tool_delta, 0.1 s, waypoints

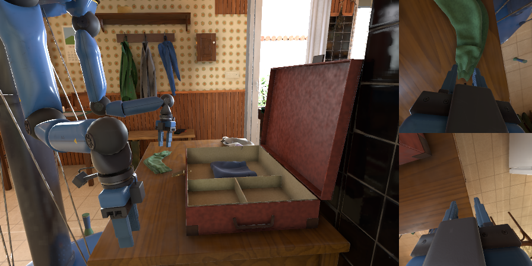R -161 329 418, 9 100 0, 0 0 -100, 40. L -190 334 1101, -8 98 -17, -90 0 44, 38. Base. Camera 388, -1 24 97, 100 2 0

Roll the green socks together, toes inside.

R500500499 L495501504500523500501 B500499500
